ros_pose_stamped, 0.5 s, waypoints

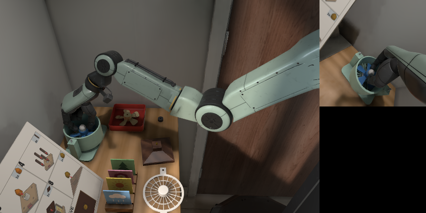R 764 -162 835, 2 0 -100, 98 20 2, 15, tips 19 32 148, 20 81 150, 8 52 90, -13 48 80. Base. Camera 468 411 1426, 3 -76 -65, -100 -4 0
pose: {position: {x: 0.7643, y: -0.1617, z: 0.8345}, orientation: {x: 0.631, y: 0.776, z: 0.005, w: 0.007}}
gripper: {position: 0.0149}
thumb: {thumb_x: 0.0193, thumb_y: 0.0323, thumb_z: 0.1484}
index: {index_x: 0.0202, index_y: 0.0806, index_z: 0.1497}
middle: {middle_x: 0.0075, middle_y: 0.0520, middle_z: 0.0896}
ring: {ring_x: -0.0135, ring_y: 0.0484, ring_z: 0.0797}
base: {forward: 0.0000, left: 0.0000, turn_left: 0.000}

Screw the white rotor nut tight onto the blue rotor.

pose: {position: {x: 0.7645, y: -0.1617, z: 0.8339}, orientation: {x: 0.387, y: 0.922, z: 0.006, w: 0.004}}
gripper: {position: 0.0150}
thumb: {thumb_x: 0.0194, thumb_y: 0.0329, thumb_z: 0.1487}
index: {index_x: 0.0200, index_y: 0.0802, index_z: 0.1496}
middle: {middle_x: 0.0074, middle_y: 0.0522, middle_z: 0.0899}
ring: {ring_x: -0.0135, ring_y: 0.0484, ring_z: 0.0799}
